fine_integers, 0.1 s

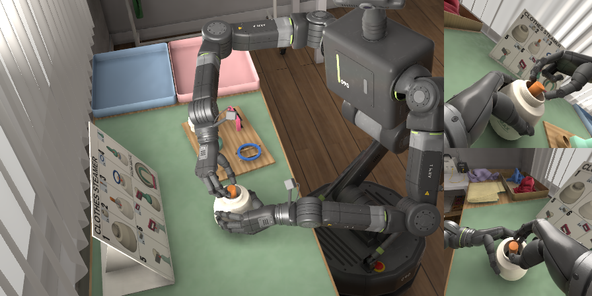R 580 20 126, -26 45 -85, 86 50 0, 32, tips 15 23 124, 24 71 126, 6 69 125, -10 40 66, -21 39 60. L 581 34 61, 17 -95 -25, -99 -17 -1, 96, tips 16 19 120, 21 -98 127, 4 -100 127, -12 -101 122, -28 -97 106. Base. Camera 1043 880 1192, -34 -64 -68, -83 54 -9
57950,2039,12620,-13159,-22864,-3704,3234,1507,2271,12444,2400,7067,12577,633,6942,12459,-987,4025,6573,-2128,3881,5968,58120,3401,6102,15330,-13028,11961,9600,1556,1893,11975,2081,-9841,12651,383,-10005,12651,-1247,-10140,12219,-2761,-9658,10632,0,0,0

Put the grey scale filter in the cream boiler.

57972,2031,12616,-13165,-22857,-3689,4086,1507,1771,12444,2400,7567,12577,633,7992,12611,-992,4034,6504,-2105,3883,5979,58205,3463,5823,15423,-12986,11861,8859,1424,401,12269,2019,-8535,12919,387,-9278,12697,-1160,-9658,12287,-2792,-9818,10608,1,-18,0
